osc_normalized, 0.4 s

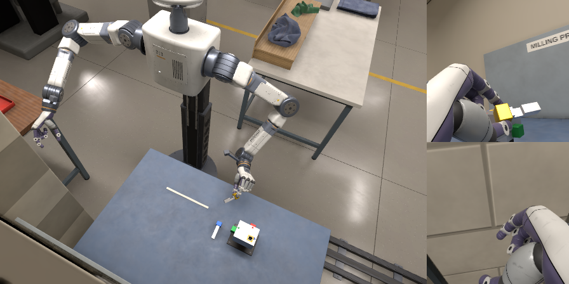R 549 -403 198, 36 57 -74, 90 -43 11, 37, tips 14 11 124, 15 82 125, 6 43 74, -10 40 66, -21 39 60. L 368 450 133, 92 4 -38, -32 -48 -82, 9, tips 15 -28 124, 16 -60 125, 6 -45 63, -9 -42 57, -20 -38 54. Base. Camera 899 510 1224, -55 -20 -81, -43 90 6

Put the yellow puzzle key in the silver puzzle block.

[0.000, 0.000, 0.000, 0.000, 0.000, 0.000, 0.23, 0.000, 0.000, 0.000, 0.000, 0.000, 0.000, 0.000, 0.000, 0.000, 0.000, 0.000, 0.000, 0.000, 0.000, 0.000, 0.237, 0.123, 0.091, 0.410, -0.094, -0.338, 1.00, 0.000, 0.000, 0.000, 0.000, 0.000, 0.000, 0.000, 0.000, 0.000, 0.000, 0.000, 0.000, 0.000, 0.000, 0.000, 0.000, 0.000, 0.000]
